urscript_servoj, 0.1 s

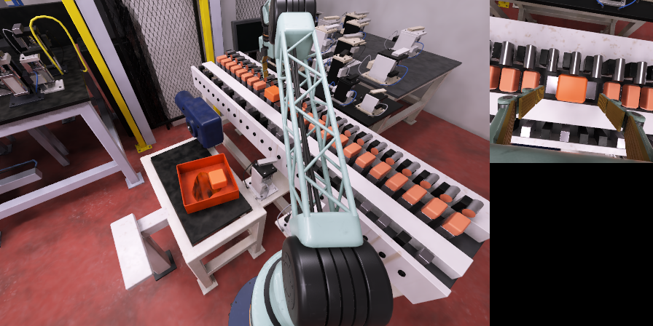R joints 33 65 41 -9 68 -119, 922 -651 987, -1 -18 -98, -100 2 1, 140. Torso joints 155. Base. Camera 44 165 1582, 54 -38 -75, -57 -82 0
servoj([0.5839, 1.1427, 0.7204, -0.1650, 1.1914, -2.0811])
rq_move(53)
set_torso([0.155])
set_base([0.000, 0.000, 0.0000])

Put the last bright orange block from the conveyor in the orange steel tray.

servoj([0.5841, 1.1434, 0.7279, -0.1667, 1.1811, -2.0792])
set_base([0.000, 0.000, 0.0003])
